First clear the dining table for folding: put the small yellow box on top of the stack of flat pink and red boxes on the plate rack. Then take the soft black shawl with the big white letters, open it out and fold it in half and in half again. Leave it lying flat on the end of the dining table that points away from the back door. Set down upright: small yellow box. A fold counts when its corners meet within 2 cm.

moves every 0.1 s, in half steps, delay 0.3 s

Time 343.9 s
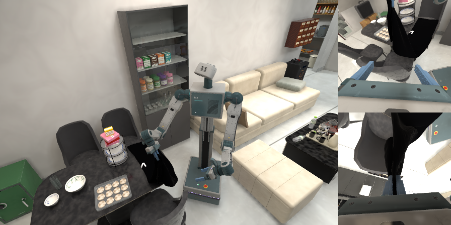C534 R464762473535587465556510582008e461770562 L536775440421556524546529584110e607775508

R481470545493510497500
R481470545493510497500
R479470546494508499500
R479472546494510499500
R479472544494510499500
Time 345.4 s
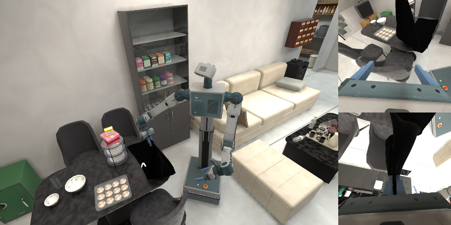C534 R451749496532581451569515570008e432749601 L536775440421556524546529584110e607775508

R503496503
R505496503
hold
hold
hold
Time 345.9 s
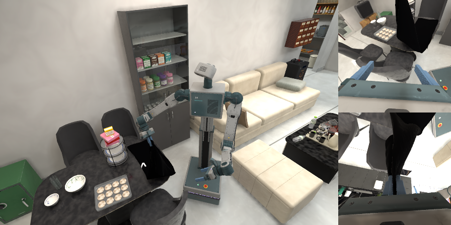C534 R451749496532581451569515570008e432749601 L536775440421556524546529584110e607775508

hold
hold
hold
hold
hold
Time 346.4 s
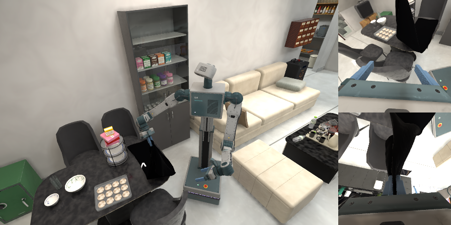C534 R452749496532581451569515570008e432749601 L536775440421556524546529584110e607775508

hold
hold
hold
hold
hold
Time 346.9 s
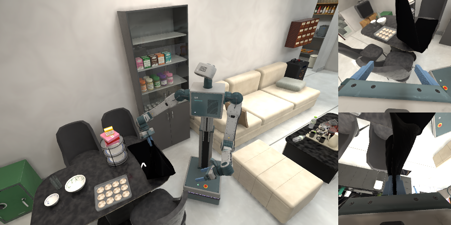C534 R452749496532581451569515570008e432749601 L536775440421556524546529584110e607775508

hold
hold
hold
hold
hold
hold
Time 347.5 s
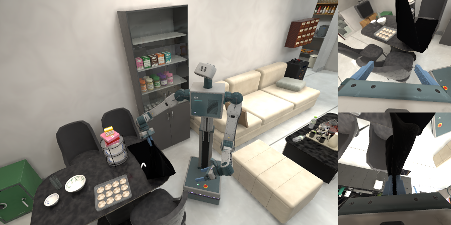C534 R452749496532581451569515570008e432749601 L536775440421556524546529584110e607775508

R498494502500502502500
R481484508503508503500
R460472515508512507500
R443466521510516508500
R438464524510518510500
R434468527510520510500
R434472527511520512500
